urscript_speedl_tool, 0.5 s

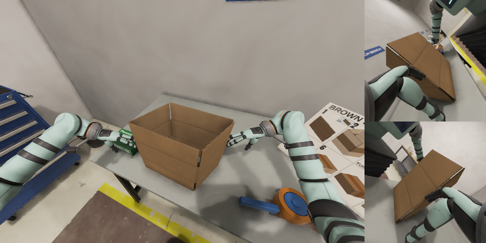R 235 418 321, -38 93 -1, -93 -38 -2, 81, tips 13 -10 103, 18 87 105, 3 89 105. L -238 420 312, 37 93 1, -93 37 -2, 81, tips 12 11 103, 18 -87 105, 4 -90 105. Base. Head 0 33. Camera 564, 0 66 75, 100 0 0

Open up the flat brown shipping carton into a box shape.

speedl(in_tool([-0.048, 0.047, 0.017, 0.00, 0.11, -0.26]), a=5) # right
rq_move(0) # right
set_thumb([0.000, 0.000, 0.000]) # right
set_index([0.000, 0.005, -0.002]) # right
set_middle([0.000, 0.000, 0.000]) # right
speedl(in_tool([0.059, -0.079, 0.032, 0.00, -0.11, -0.27]), a=5) # left
rq_move(0) # left
set_thumb([0.000, 0.000, 0.000]) # left
set_index([0.000, -0.003, -0.002]) # left
set_middle([0.000, 0.000, 0.000]) # left
set_base([0.000, 0.000, 0.000])
set_head([0.00, 0.00])
